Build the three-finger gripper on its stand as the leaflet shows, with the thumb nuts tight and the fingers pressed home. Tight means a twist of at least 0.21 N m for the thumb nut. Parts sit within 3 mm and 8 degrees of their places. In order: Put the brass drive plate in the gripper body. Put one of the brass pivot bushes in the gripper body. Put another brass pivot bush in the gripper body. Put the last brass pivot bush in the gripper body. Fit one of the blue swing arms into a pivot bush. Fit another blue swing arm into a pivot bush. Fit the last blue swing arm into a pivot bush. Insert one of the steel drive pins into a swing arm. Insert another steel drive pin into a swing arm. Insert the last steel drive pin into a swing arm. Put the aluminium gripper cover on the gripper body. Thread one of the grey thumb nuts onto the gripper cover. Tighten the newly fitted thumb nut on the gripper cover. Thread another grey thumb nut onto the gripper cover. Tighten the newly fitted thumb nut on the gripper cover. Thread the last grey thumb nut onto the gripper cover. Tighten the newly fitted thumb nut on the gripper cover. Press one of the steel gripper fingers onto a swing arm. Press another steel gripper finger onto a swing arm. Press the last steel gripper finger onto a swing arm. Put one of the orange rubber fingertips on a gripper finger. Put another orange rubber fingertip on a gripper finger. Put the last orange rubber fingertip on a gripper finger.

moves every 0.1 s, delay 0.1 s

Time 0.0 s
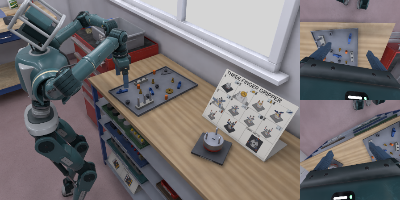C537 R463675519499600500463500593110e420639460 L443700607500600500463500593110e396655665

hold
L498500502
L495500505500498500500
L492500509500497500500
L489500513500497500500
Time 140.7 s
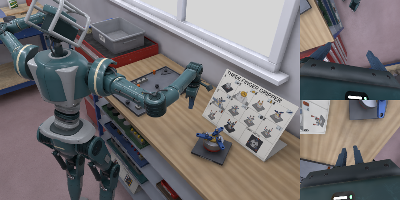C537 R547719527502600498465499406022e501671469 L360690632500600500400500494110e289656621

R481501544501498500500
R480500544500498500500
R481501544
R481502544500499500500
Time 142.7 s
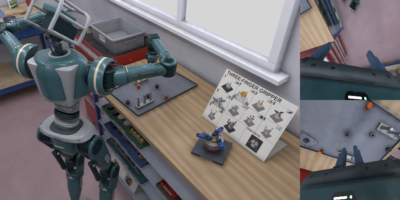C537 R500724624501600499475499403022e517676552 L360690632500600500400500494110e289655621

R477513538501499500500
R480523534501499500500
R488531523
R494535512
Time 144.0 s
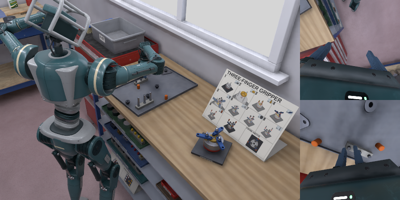C537 R489747645501600499477500403022e504686572 L360690632500600500400500494110e289656621

R501504502
R500506503
R500507502
R501507501
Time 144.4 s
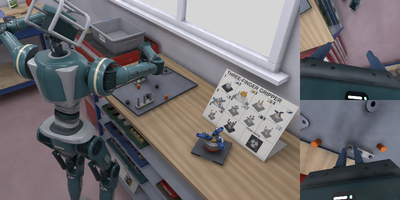C537 R489749645501600499477500403022e504687572 L360690632500600500400500494110e289656621

R501505500
R500503500
hold
hold
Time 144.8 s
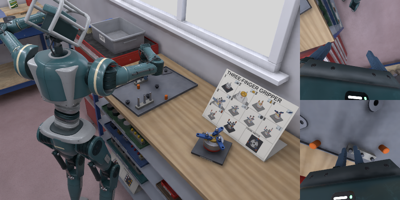C537 R490751646501600499477500403022e503688572 L360690632500600500400500494110e289656621

R499501500500500500478
hold
hold
hold
hold
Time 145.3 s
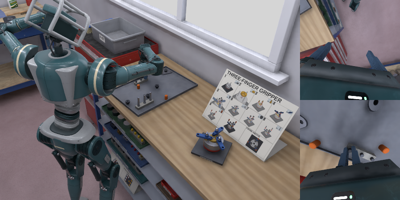C537 R489751646501600500477500403011e503688572 L360690631500600500400500494110e289656621

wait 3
R500499501
R501498501
R500495501
R500492501
R500490501e501492501
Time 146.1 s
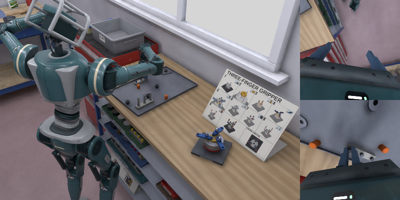C537 R489750646501600499477499403011e503688573 L360690632500600500400500494110e289656621

R500490500500500500500
R500490500
R500490500
R500485500
